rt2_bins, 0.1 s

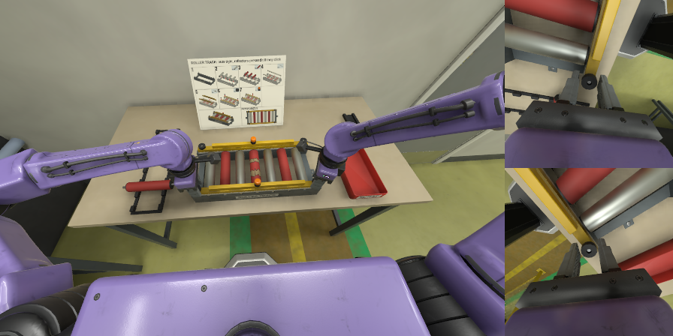R 382 -243 101, 0 0 -100, 92 -40 0, 35. L 380 166 101, 0 0 -100, -100 -7 0, 35. Base. Head -4 57. Camera 120 -4 613, 54 -4 -84, -6 -100 0

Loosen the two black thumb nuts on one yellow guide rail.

0 128 128 128 128 128 128 159 128 128 128 128 128 128 159 128 128 128 128 128
